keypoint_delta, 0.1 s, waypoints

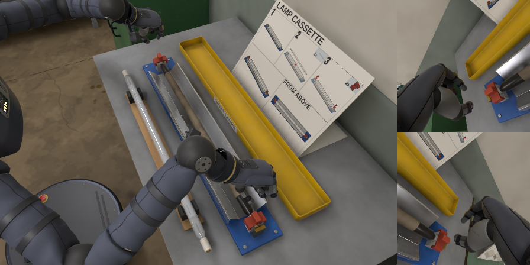R 133 640 307, 26 93 -27, 91 -14 39, 15, tips 15 26 125, 15 67 125, 6 44 74, -10 40 66, -22 39 60. L -165 641 905, -7 94 33, -87 10 -48, 14, tips 15 -26 124, 15 -67 125, 6 -44 75, -10 -40 66, -22 -39 60. Base. Camera 779, -1 79 61, 100 1 0

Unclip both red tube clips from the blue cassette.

R510506493503495491494498489t500500500i499500500m500500500r500500500l500500499 L524504487495495514505494514t500501500i500499500m500500500r500500500l501501500 B500500500
